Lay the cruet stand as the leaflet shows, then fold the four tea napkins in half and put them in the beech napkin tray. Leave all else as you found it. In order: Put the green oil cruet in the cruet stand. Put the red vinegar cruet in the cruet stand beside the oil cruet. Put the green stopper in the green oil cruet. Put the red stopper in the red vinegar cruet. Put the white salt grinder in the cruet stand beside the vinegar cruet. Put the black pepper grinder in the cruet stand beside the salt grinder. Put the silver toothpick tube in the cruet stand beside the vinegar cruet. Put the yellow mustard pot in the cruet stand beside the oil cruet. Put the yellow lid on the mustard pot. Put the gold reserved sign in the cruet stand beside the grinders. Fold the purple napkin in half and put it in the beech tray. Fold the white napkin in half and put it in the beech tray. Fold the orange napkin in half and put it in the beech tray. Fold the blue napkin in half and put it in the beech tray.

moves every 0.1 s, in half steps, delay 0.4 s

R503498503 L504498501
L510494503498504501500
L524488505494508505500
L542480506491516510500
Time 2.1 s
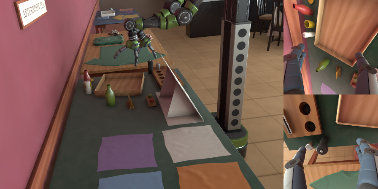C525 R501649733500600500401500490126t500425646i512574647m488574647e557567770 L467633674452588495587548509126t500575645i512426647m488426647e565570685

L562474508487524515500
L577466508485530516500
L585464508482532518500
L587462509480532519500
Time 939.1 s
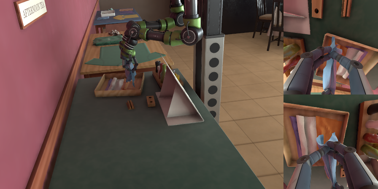C525 R473641695512599502599488509000t500489643i512498646m488494644e565581728 L478642648512599502401512490000t500507643i512494645m488494645e565582606

R547500516501504496500 L541500516499504496500
R547500516501504496500 L539498516500504494500
R546500514502504494500 L542498514
R548500514 L540498514502504494500
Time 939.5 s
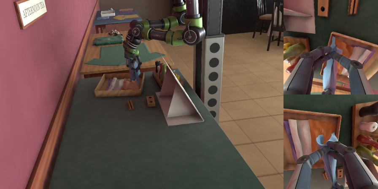C525 R479641697515599501599485508000t500489643i512498646m488494644e569580730 L484642651514599503401514492000t500507643i512494645m488494645e566582605

R549500512502504494500 L542502512502504494500
R550502513502504494500 L543504511502504494500
R551504511500504494500 L545504509502504494500
R551506511500504494500 L545506509500504494500
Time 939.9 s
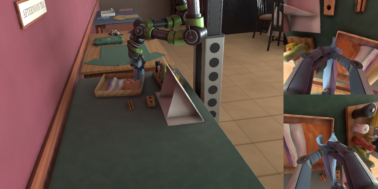C525 R487641700517599502598483506000t500489643i512498646m488494644e575578732 L490641653517599502402517494000t500507643i512494645m488494645e568582603

R550508508500504494500 L545508509500504494500
R546510507 L541512508
R538514505501502496500 L536514506502502494500
R532522505501502496500 L528522504
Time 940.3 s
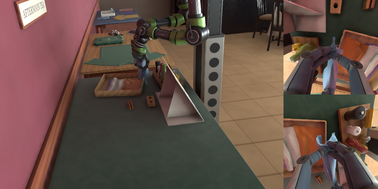C525 R494642702520598502598480503000t500489643i512498646m488494643e580576735 L497642655520598502402520496000t500507643i512494645m488494645e570581601

R526530504 L524530503502500494500
R520538502499500496500 L518538501
R513544500 L513544500
R504544499 L506546500
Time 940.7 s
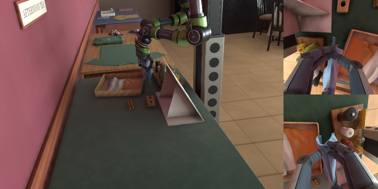C525 R502643703523597502597477502000t500489643i512498646m488494643e585573738 L504644657523597502403523498000t500507643i512494645m488494645e572581598

R498544501 L500544500
R495536503 L494536500
R493528502 L492528500
R494518500 L494518500
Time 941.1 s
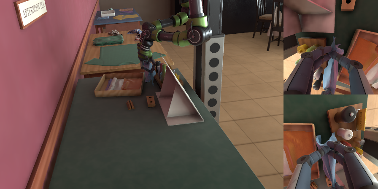C525 R505650704525597502597475502000t500489643i512498646m488494643e585573739 L507650657525597502403525498000t500507643i512494645m488494645e572581597

hold
hold
L500500500
hold
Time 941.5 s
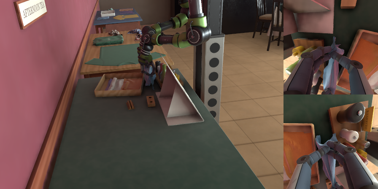C525 R505655704525597501597475502000t500489643i512498646m488494643e584573737 L506655657525597503403525498000t500507643i512494645m488494645e571581598

hold
hold
hold
hold
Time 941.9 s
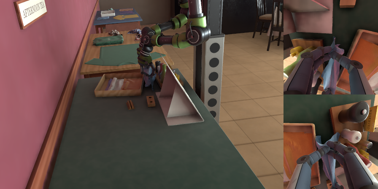C525 R504656704525597501597475502000t500489643i512498646m488494643e583574737 L506657657525597503403525498000t500507643i512494645m488494645e570581599

hold
hold
hold
hold
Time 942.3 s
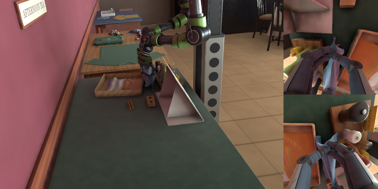C525 R504656704525597501597475502000t500489643i512498646m488494643e583574737 L505657657525597503403525498000t500507643i512494645m488494645e570581599

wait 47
L500500500
R500504500500502500500 L496504499500502500500
R496508499 L492508500
R492514500500504500500 L485514500499504502500
R487516500502504501500 L481516501499506502500
R485518502501506502500 L477518500499506502500
R483514501499506502500 L473514500499506502500
R481512501499508502500 L471512500499506502500
R479510500499508502500 L468510501499508502500
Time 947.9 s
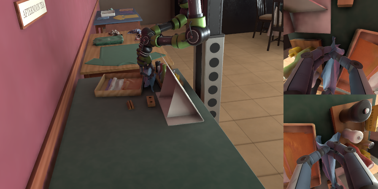C525 R503658704525597501597475500000t500489643i512498646m488494643e582574736 L504658657525597502403525500000t500507643i512494645m488494645e570581599

R479508500501508502500 L466508501499508502500
R479508500501508502500 L465506500499508502500
R477504501 L464504502501506502500
R477504501499506502500 L466506501501506502500
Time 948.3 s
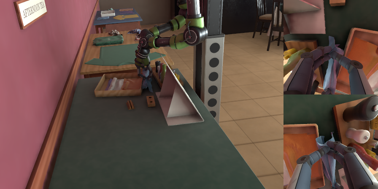C525 R500660704524597500597476496000t500489643i512498646m488494643e580576734 L499661657524597501403524503000t500507643i512494645m488494645e567582603

R477504501499506502500 L466504502501506502500
R475504501499506502500 L466504501499506502500
R475504501 L468504501499506504500
R475504501501504502500 L468502501
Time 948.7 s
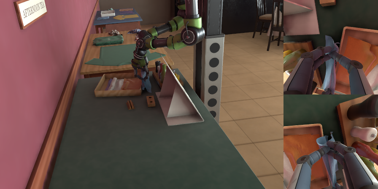C525 R497661704523597500597477493000t500489643i512498646m488494643e578576733 L494662658523597500403523507000t500507643i512494645m488494645e565582605

R475504501501504502500 L468504501
R475502501 L468502501501504502500
R475502501499504502500 L468502501
R475502501499504502500 L470502502501504502500
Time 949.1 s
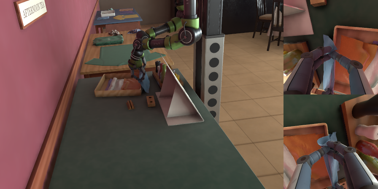C525 R493662704522597499597478490000t500489643i512498646m488494643e575578731 L488662658522598499403522510000t500507643i512494645m488494645e562583608

R475504501 L470502502
R473504500501502504500 L470504502499502504500
R473504500 L470504502
R472504502 L470504502
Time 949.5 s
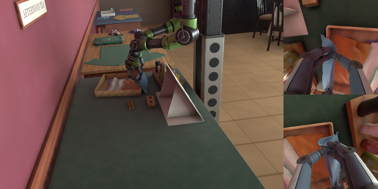C525 R488663705521598498597479488000t500489643i512498646m488494643e572579729 L483663658521598499403521512000t500507643i512494645m488494645e558583610

R472504502501502502500 L470504502501502504500
R474504503 L470504502
R475504501501502504500 L472504502
R473504500 L472504502
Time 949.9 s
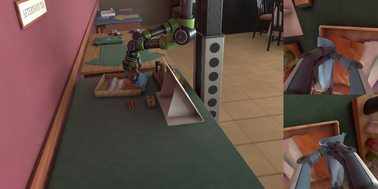C525 R483664705520598498597480487000t500489643i512498646m488494643e568580727 L477664658520598499403520513000t500507643i512494645m488494645e554583613

R472504502 L472506502499500502500
R474506503 L473504500501500504500
R479504502499500502500 L477504501
R483504501 L483502501
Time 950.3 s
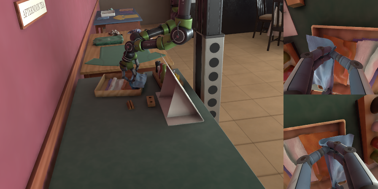C525 R479664705518598498597482486000t500489643i512498646m488494643e565581726 L472665659518598499403518514000t500507643i512494645m488494645e551583615

L491502502
R496500499501500502500
hold
hold
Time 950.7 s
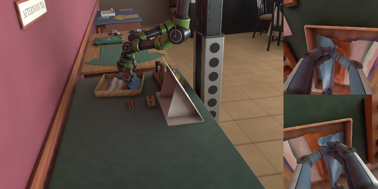C525 R475665705518598498597482486000t500489643i512498646m488494643e562581725 L469666659517599499402517514000t500507643i512494645m488494645e548582616

hold
hold
hold
hold
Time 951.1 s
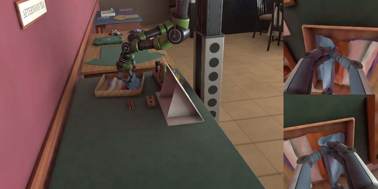C525 R474666705517599499598483486000t500489643i512498646m488494643e561582725 L468666659517599499402517514000t500507643i512494645m488494645e547582617

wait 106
R498500501 L498500499
R494502500499500502500 L494502500499500502500
R487506500499500504500 L487506500499500504500
R483508501 L483508501501500504500
R480510503500500506500 L481510501501500504500
R480512503 L481510501500500506500
R480512503502500507500 L480512503500500506500
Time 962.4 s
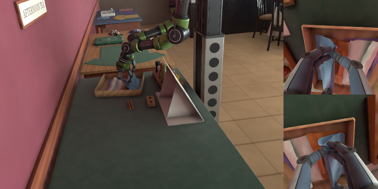C525 R473666706516599499598484486000t500489643i512499646m488494643e561582724 L467666659516599499402516514000t500507643i512494645m488494645e546582617

R480512503500500506500 L480512503500500506500
R481512501500500506500 L480512503502500507500
R481512501500500506500 L481512501502500507500
R481512501502500507500 L481512501502500509500
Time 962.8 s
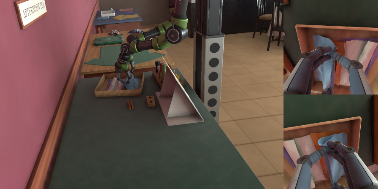C525 R470668706514599499598486486000t500489643i512499646m488494643e558582724 L464668660514599499402514514000t500507643i512494645m488494645e544582618

R480512503502500507500 L481512501
R480512503502500509500 L480512503500500508500
R480514503500500508500 L481514501500500506500
R481514501500500508500 L483514501500500508500
